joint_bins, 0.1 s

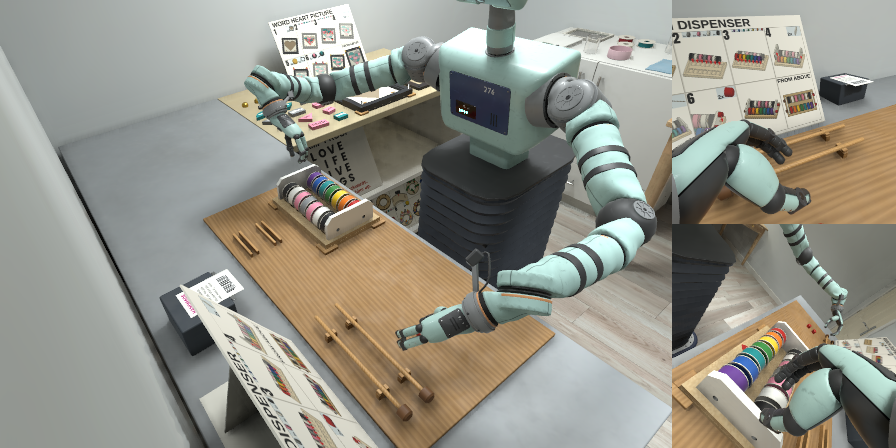R joints 59 56 -20 85 141 -117 -17, 531 -245 138, 0 4 -100, -4 100 4, 32, tips 13 17 104, 20 62 106, 6 62 105. L joints 54 60 -29 66 117 -61 27, 659 328 82, 0 -64 -77, -100 0 0, 40, tips 12 -13 104, 20 -65 105, 5 -65 105. Torso joints 193. Base. Camera 1026 654 704, -44 -65 -62, -80 59 -6

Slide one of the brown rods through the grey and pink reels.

128 128 128 128 128 128 128 100 128 128 128 128 128 128 128 128 128 128 128 128 128 128 128 128 127 128 128 128 128 128 128 128 128 128 128 128 128 128
